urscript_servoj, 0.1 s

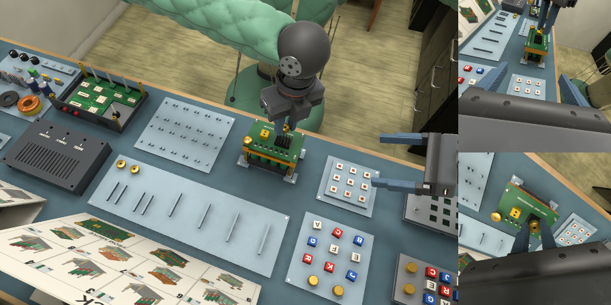R joints 107 12 -95 94 -74 87 -145, 714 172 126, 0 0 -100, -71 71 0, 21. L joints 77 73 -71 101 148 -69 108, 728 373 136, 0 -91 -41, -100 0 0, 96. Torso joints 458. Base. Camera 1134 223 698, -47 -21 -86, -38 93 -1
servoj([1.8675, 0.2115, -1.6663, 1.6325, -1.2882, 1.5137, -2.5268]) # right
rq_move(207) # right
servoj([1.3467, 1.2767, -1.2445, 1.7596, 2.5846, -1.1956, 1.8831]) # left
rq_move(32) # left
set_torso([0.458])
set_base([0.000, 0.000, 0.0000])

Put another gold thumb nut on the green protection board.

servoj([1.8543, 0.1776, -1.6388, 1.6311, -1.3010, 1.5261, -2.7132]) # right
rq_move(255) # right
servoj([1.3476, 1.2763, -1.2443, 1.7600, 2.5842, -1.1954, 1.8844]) # left
set_base([0.000, 0.000, 0.0002])
